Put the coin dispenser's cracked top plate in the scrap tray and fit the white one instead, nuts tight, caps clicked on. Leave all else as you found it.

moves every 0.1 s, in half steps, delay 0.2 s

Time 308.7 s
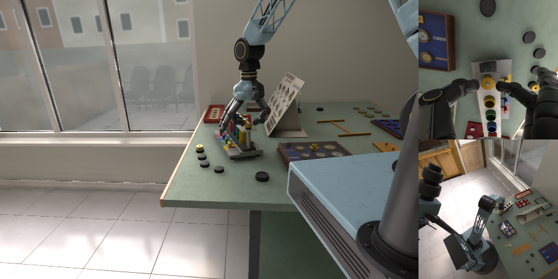C522 R535576471500600500403500477032t500470658i530609669m500526660r470606671e581427401

R501500498499408502500t500501500i500510492r500511491
R501500498499408502500r500507494
R502500501500410500500
R500500500500440500500i500501499
R498500499500478500500i500501499r500501499
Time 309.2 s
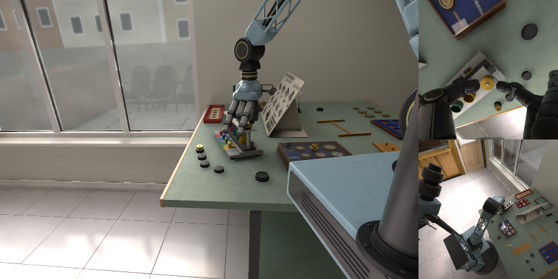C522 R535576470500600499456500410031t500472658i530624658m500526660r470623658e591429406

R500498500r500501499
hold
Rt500501500m500499500
Rt500505500m500495500
R500500500499502502500
R500500500499504502500t500504500m500495500
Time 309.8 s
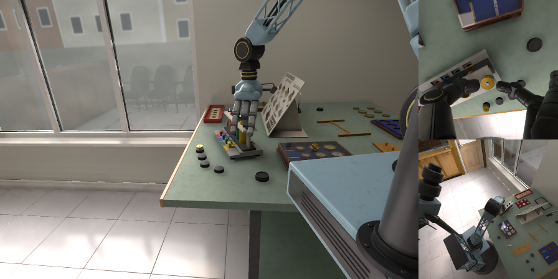C522 R535576470501600499465500406030t500472658i530624657m500525660r470624657e592429407

R500500500500504500500t500503500m500495500
Rt500498500m500495500
R501502498500506500500t500500498m500497498
R500502500500534500500t500502498i500496504m500495497r500496504
R499502502500570500500i500494505m500497498r500495505
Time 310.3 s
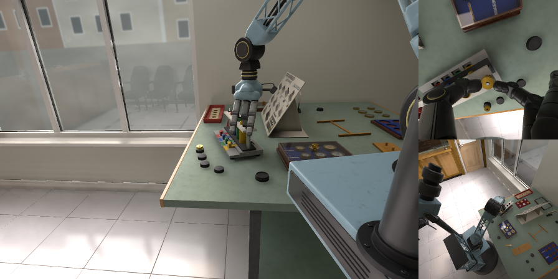C522 R535576470500600499462499407021t500475659i530624657m500519661r470624657e592429406

R499500502500588500500t500505498i500494505m500495498r500494505
R500502500500592500500m500494498r500498502
R502502501500592500500i500496503m500493497r500499501
R502500501501592498500t500505498i500496503m500492497r500498502
R499502502501592498500t500506498i500495503r500498501
